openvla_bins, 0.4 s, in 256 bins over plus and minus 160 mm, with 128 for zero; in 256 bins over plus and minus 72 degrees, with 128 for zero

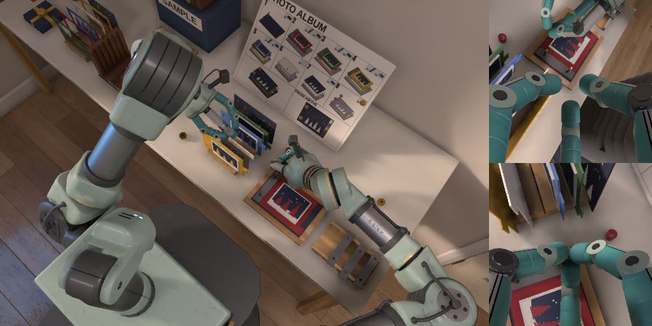R 102 -5 976, -36 -25 90, 93 0 37, 3, tips 0 -11 144, 7 4 144, -9 5 143. L -35 -78 882, 65 60 47, 28 40 -88, 19, tips 0 18 147, 15 -9 147, -15 -9 147. Base. Camera 1802, 2 -42 -91

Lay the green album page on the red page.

131 113 134 148 120 112 24 128 122 131 137 133 133 120 133 133 128 128 128 128 128 128 35 128 128 128 128 128 128 128 128 128 128 128 128
